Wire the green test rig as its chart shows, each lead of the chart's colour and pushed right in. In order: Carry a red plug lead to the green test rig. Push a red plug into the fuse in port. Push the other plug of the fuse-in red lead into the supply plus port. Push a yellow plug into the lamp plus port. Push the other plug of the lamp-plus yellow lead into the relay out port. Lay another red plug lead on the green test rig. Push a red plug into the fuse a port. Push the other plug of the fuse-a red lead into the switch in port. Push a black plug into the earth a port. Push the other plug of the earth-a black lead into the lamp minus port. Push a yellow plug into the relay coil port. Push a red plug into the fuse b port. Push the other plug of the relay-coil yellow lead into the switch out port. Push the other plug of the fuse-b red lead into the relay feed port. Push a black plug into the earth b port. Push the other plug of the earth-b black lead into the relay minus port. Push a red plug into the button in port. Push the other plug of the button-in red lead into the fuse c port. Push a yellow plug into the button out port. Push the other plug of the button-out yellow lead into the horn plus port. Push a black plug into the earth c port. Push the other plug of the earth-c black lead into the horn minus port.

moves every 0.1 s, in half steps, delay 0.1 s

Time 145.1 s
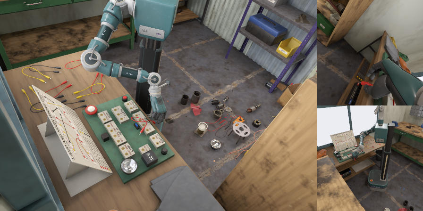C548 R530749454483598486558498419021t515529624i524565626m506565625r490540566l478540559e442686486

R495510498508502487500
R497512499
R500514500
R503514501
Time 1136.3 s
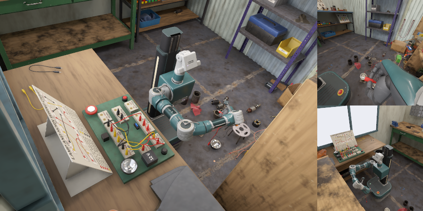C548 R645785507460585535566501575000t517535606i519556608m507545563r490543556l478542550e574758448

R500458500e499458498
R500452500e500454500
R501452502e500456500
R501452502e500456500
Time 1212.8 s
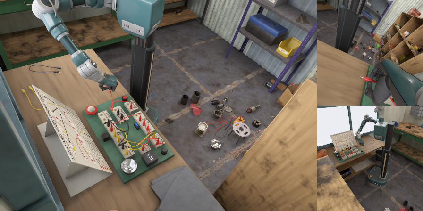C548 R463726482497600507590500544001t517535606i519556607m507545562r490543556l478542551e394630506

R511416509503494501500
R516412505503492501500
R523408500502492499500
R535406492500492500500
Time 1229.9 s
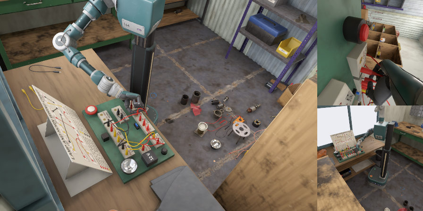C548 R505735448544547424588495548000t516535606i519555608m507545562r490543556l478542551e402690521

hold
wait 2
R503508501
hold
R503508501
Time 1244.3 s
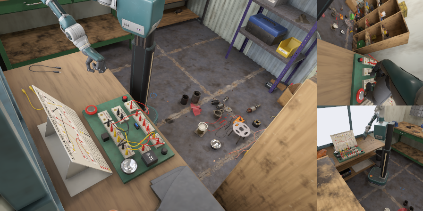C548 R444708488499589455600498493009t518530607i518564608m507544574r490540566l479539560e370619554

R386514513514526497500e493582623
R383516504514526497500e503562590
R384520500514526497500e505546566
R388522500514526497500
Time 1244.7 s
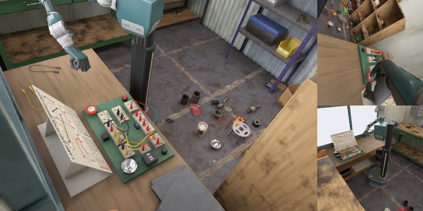C548 R418711491494594465596496472009t518530607i518564608m507544574r490540566l479539560e368637582

R392522501515526499500
R399522496513526500500
R407524494512526498500
R414524496512524498500
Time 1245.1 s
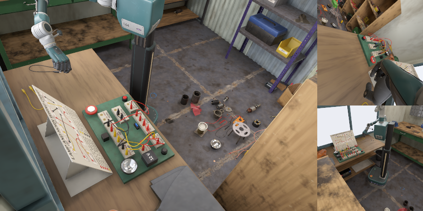C548 R395717491490597476589498454009t518530607i518564608m507544574r490540566l479539560e369639585

R416522497510520499500
R416522497508518499500
R416526495506514498500
R419528492504512499500
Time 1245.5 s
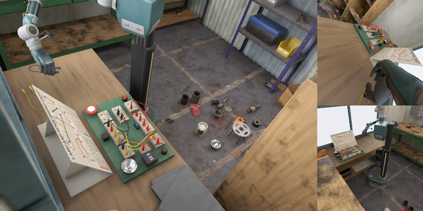C548 R379721491489598484582499443009t518530607i518564608m507544574r490540566l479539560e369639583

R424530488502512499500
R432528487502512499500
R439526489502510499500
R449526492502508499500e498508463
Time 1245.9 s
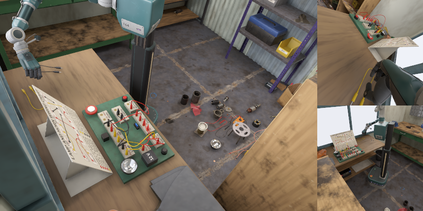C548 R363727489490599487577499436009t518530607i518564608m507544574r490540566l479539560e368642577

R458526493502508499500
R470526493502508499500e499520473
R478526493502508499500
R485522494
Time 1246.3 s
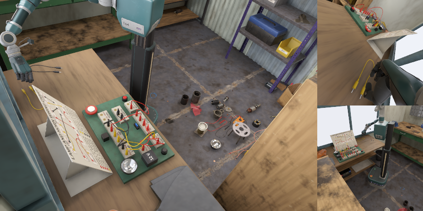C548 R353734487491599489573499432009t518530607i518564608m507544574r490540566l479539560e367646569

R490518495500504500500
R495522498
R497522497
R499520498e502522489
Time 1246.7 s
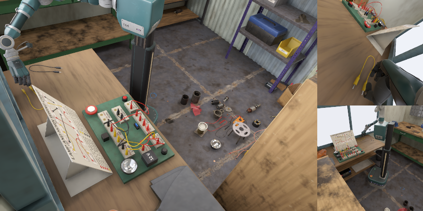C548 R350738486491599490571499430009t518530607i518564608m507544574r490540566l479539560e367648567

R497518499
R498516501
R500516500
R502514499
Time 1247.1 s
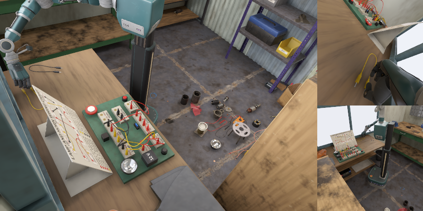C548 R349742485491599490571499430009t518530607i518564608m507544574r490540566l479539560e368651565

R502514499e504518492
hold
hold
R503498501
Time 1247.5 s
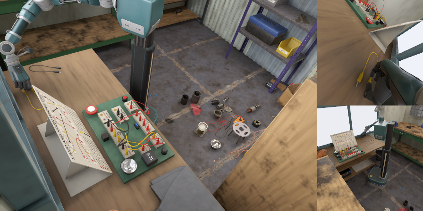C548 R349745485491599490571499430009t518530607i518564608m507544574r490540566l479539560e368653564

hold
hold
hold
hold
R504496501
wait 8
R503500503
R503504503
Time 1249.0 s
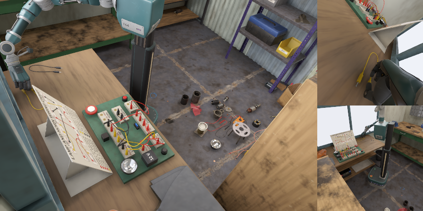C548 R349745485491599490571499430009t518530607i518564608m507544574r490540566l479539560e368653564

R504512505
R505516502501502502500
R504518505e504520499
R504518507
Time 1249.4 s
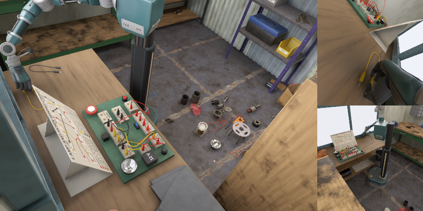C548 R350747485491599490571500430009t518530607i518564608m507544574r490540566l479539560e368654564

R504516507
R505510502
hold
hold
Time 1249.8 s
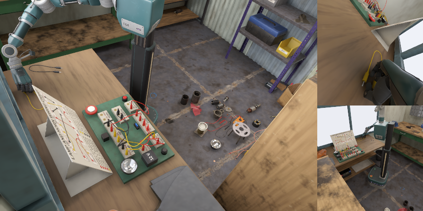C548 R350751486490599490571500429009t518530607i518564608m507544574r490540566l479539560e369657564

hold
R504498501500502500500
R507498502
R512498504500502500500
R513496506500504500500
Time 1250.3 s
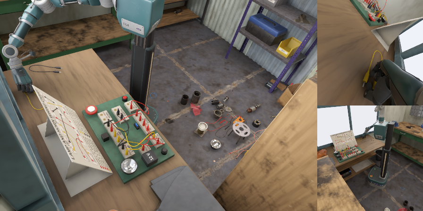C548 R350751486490599490570500429009t518530607i518564608m507544574r490540566l479539560e369657564

R515496507
R520496510500506500500
R523498513500506500500
R525498517500508500500
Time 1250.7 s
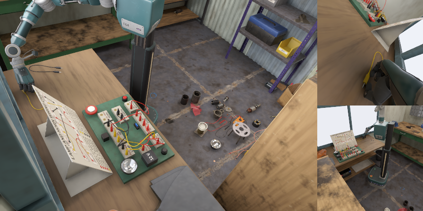C548 R354751488490599491567500426009t518530607i518564608m507544574r490540566l479539560e369655569

R530500519500510500500
R534500520500510500500
R536498519500510500500
R537496517500512500500
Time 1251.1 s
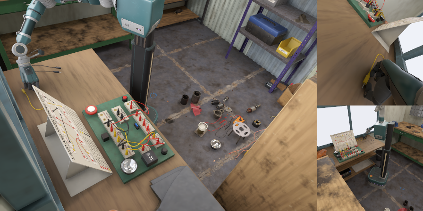C548 R360751492489599492563500422009t518530607i518564608m507544574r490540566l479539560e368653575

R539498516500512500500
R539502516500510500500
R535502516500508500500
R532500512500508500500
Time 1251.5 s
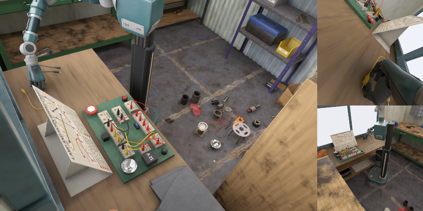C548 R366751495489599492557500418009t518530607i518564608m507544574r490540566l479539560e369651578

R527498510500508500500
R523498507500506500500
R519498506500504500500
R514496504500504500500
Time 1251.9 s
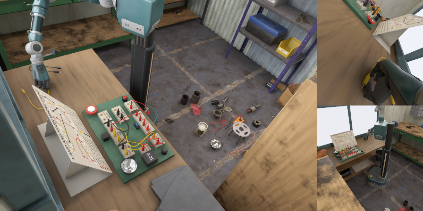C548 R371752497489599493552500415009t518530607i518564608m507544574r490540566l479539560e369650580

R510496503
R510498503
hold
hold
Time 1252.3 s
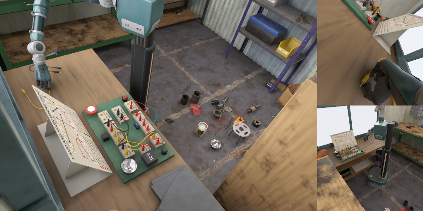C548 R373751497489599493551500414009t518530607i518564608m507544574r490540566l479539560e369649581

hold
hold
hold
hold
